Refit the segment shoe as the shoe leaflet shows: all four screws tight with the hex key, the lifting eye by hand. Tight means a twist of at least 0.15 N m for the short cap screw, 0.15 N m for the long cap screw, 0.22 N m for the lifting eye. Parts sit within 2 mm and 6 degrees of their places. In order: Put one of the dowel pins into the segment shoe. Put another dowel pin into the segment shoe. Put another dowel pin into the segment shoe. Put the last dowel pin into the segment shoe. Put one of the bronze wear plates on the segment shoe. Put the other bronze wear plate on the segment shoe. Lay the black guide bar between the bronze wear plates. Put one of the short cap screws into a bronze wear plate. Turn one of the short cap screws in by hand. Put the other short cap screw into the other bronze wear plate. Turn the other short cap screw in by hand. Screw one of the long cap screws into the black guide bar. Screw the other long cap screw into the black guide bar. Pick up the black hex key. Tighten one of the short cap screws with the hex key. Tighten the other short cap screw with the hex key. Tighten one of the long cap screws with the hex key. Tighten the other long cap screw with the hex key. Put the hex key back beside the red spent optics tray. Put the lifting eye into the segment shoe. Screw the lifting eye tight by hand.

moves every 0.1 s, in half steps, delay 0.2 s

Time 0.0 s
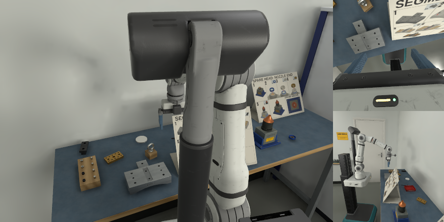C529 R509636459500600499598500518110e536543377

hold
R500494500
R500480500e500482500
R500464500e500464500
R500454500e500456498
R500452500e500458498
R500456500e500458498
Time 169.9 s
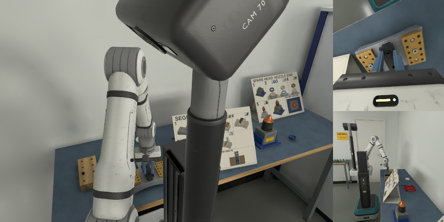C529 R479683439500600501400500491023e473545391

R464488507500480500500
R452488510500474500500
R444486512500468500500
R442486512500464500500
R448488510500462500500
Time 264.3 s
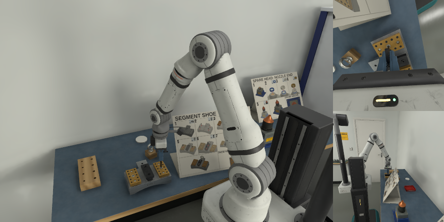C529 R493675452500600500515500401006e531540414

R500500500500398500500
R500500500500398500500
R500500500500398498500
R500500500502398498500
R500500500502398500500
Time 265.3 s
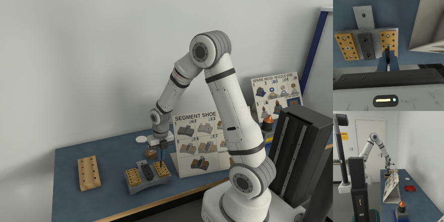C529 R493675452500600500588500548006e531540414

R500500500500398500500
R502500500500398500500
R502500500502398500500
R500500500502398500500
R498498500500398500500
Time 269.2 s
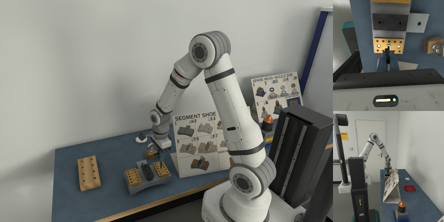C529 R493676451500600500451500587006e530540414

R504502496500512500500
R504502500500500500500
R504502504500488500500
R502502504500500500500
R498504504500512500500
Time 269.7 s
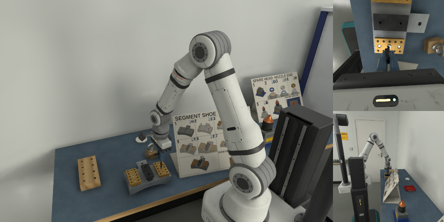C529 R493676451500600500451500587006e531540414

R496502502500500498500
R494502502500486500500
R498502500500492500500
R502502498500506500500
hold
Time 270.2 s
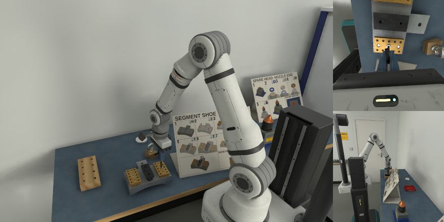C529 R493676452501600500447500585006e530540414

R502500498500502500500
R500500498
hold
hold
R500504498
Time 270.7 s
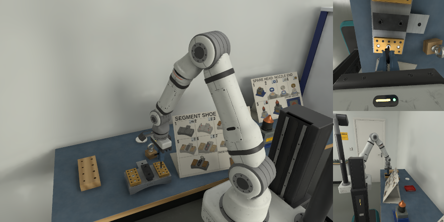C529 R493676452500600501449499586006e530540414

R500508498498508500500
R500506498498542500500
R500502498498580500500
R500502498498600500500
R500502498498602502500
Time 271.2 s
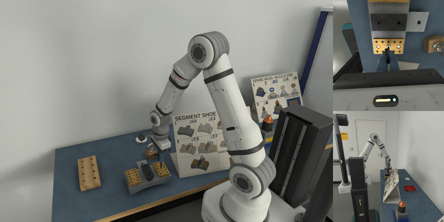C529 R493677452501600501461500592006e530541415

R500502498498602502500
R500502498498604500500
R500502498498604500500
R500502498498602500500
R500502498498602502500
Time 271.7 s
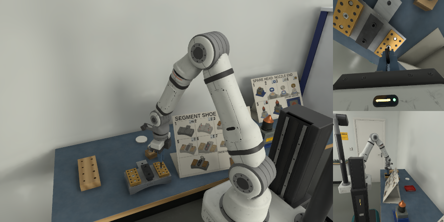C529 R493677452500600500552500586006e530541415

R500502498498602500500
R500502498498604500500
R500500498498604500500
R500500498498602502500
R500500498498602502500
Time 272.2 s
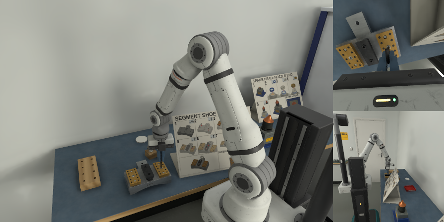C529 R493677452500600500599500516006e530541415

R500500498498602500500
R500500498498602500500
R500500498500602500500
R500500498500602502500
R502500500498602502500
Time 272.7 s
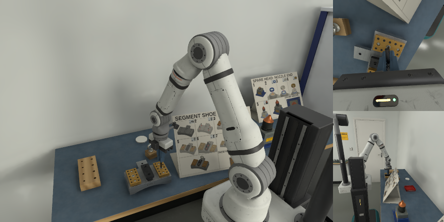C529 R493677452500600500563500422006e530541415

R502500500498602502500
R500500498498602500500
R500500498500596498500
R500500498498560500500
R502500498498522500500
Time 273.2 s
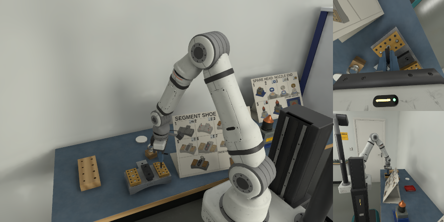C529 R493677452499600500472500404006e530541415

hold
hold
R502494498
R502488498500490500500
R502488498500456500500
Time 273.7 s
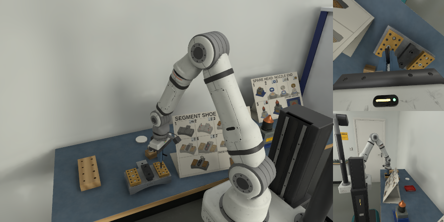C529 R493677452499600501447500415006e530541415

R500494500500418498500
R498498502500400498500
R500500500500398500500
R500500500500398500500
R500500500500398500500
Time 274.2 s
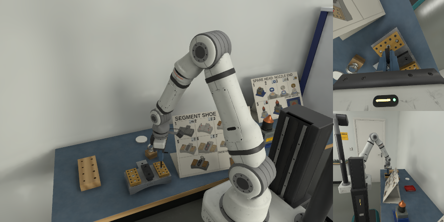C529 R493675451500600500495500400006e531540414

R500500500500398500500
R500498500500398500500
R500498500500398500500
R500500500502398498500
R500500500502396498500
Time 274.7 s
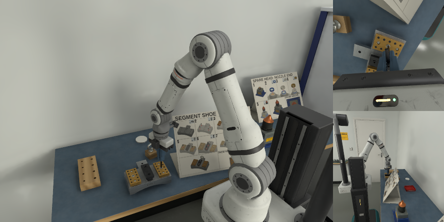C529 R493675451499600499579500439006e531540414

R500500500500396500500
R500500500500398500500
R500500502500398500500
R500500500500398500500
R500500500500398498500
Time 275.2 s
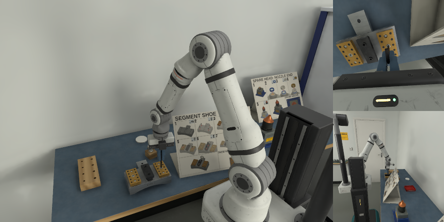C529 R493675451500600500595500530006e531540414

R500500500502398498500
R500498500500398500500
R500498500500398500500
R500500500500396500500
R500500500502396500500
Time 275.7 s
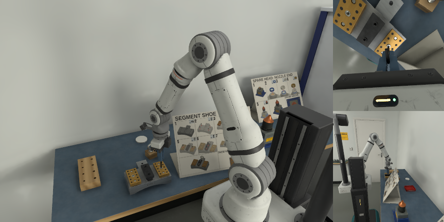C529 R493676451501600500539500592006e531540414

R500500500502404500500
R500500500500440500500
R500500500
hold
hold
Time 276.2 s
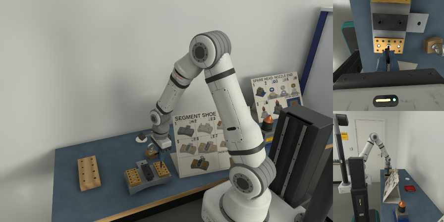C529 R493675451500600501451500587006e531540414

R500502500500500500500
R500506500
R500508500
R500500500
hold
hold
